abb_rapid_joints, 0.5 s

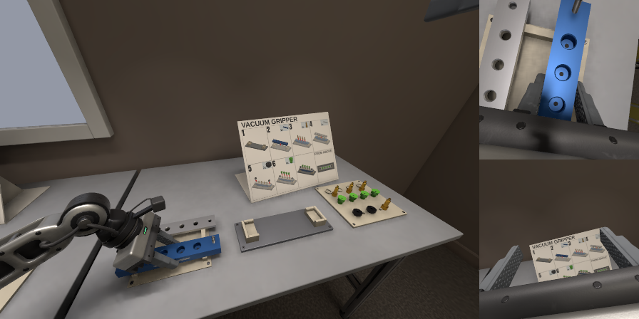R joints 42 91 30 139 -97 76 47, 326 -297 490, 99 8 -7, 8 -100 5, 110. L joints 39 55 -48 122 -99 73 -30, 374 129 30, 7 -53 -85, -99 -13 -1, 40. Torso joints 396. Base. Camera 130 -10 434, 86 -10 -50, -11 -99 0
T_ROB_R: MoveAbsJ [41.6,91.4,30.2,138.7,-97.0,76.3,46.8], vmax, fine, tool0;
T_ROB_R: g_MoveTo 110.0;
T_ROB_L: MoveAbsJ [39.4,54.9,-47.5,121.6,-98.5,73.2,-29.9], vmax, fine, tool0;
T_ROB_L: g_MoveTo 39.9;
Set_torso [395.8];
Set_base [0.0,0.0,0.0];

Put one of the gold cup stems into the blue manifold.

T_ROB_R: MoveAbsJ [37.9,79.4,28.6,140.2,-102.5,84.0,40.5], vmax, fine, tool0;
T_ROB_R: g_MoveTo 44.3;
T_ROB_L: MoveAbsJ [44.1,52.1,-47.1,122.9,-97.4,77.4,-25.0], vmax, fine, tool0;
T_ROB_L: g_MoveTo 29.9;
